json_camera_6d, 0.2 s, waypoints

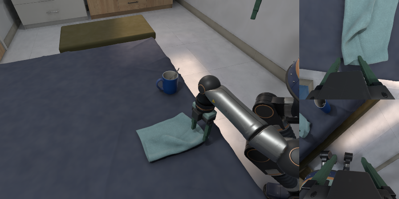R 443 -366 825, 3 73 68, 48 -61 63, 80. L 193 127 765, 3 74 67, -50 -57 65, 56. Camera 657, -4 -73 -68
{"right": {"position": [0.443, -0.366, 0.825], "rotation": [-0.878, -0.305, 0.370, 0.478, -0.611, 0.630], "gripper": 0.080}, "left": {"position": [0.193, 0.127, 0.765], "rotation": [-0.864, 0.359, -0.353, -0.502, -0.567, 0.653], "gripper": 0.056}}

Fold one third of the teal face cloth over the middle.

{"right": {"position": [0.443, -0.366, 0.825], "rotation": [-0.877, -0.305, 0.370, 0.478, -0.611, 0.630], "gripper": 0.080}, "left": {"position": [0.194, 0.138, 0.776], "rotation": [-0.861, 0.371, -0.349, -0.507, -0.567, 0.649], "gripper": 0.056}}
